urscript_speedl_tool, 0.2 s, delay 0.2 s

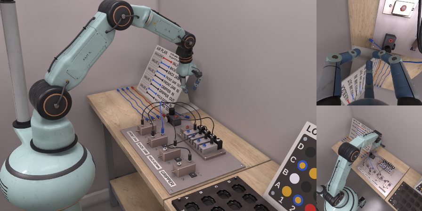R 130 579 1367, 9 98 19, -99 11 -8, 28, tips 0 -32 147, 15 9 147, -14 8 146. Camera 755, -1 44 90, 100 2 0

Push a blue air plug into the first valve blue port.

speedl(in_tool([-0.008, 0.009, 0.055, -0.01, 0.00, -0.06]), a=5)
rq_move(205)
set_thumb([0.000, 0.000, 0.000])
set_index([0.000, 0.000, 0.000])
set_middle([0.000, 0.000, 0.000])
